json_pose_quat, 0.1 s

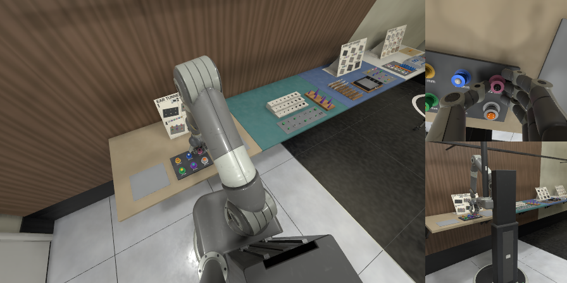R 526 83 42, 0 0 -100, 33 -95 0, 25, tips 0 -23 176, 30 19 177, 0 26 178, -30 21 177. Base. Camera 9 137 871, 55 -16 -82, -28 -96 0
{"arm": {"position": [0.526, 0.083, 0.042], "rotation": [0.001, 0.986, 0.165, 0.000], "gripper": 0.025, "thumb": [0.000, -0.023, 0.176], "index": [0.030, 0.019, 0.177], "middle": [0.000, 0.026, 0.178], "ring": [-0.030, 0.021, 0.177]}, "base": [0.000, 0.000, 0.000]}

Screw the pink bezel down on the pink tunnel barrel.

{"arm": {"position": [0.527, 0.083, 0.041], "rotation": [0.002, 0.997, -0.083, 0.001], "gripper": 0.010, "thumb": [0.000, -0.020, 0.175], "middle": [0.000, 0.019, 0.177]}}
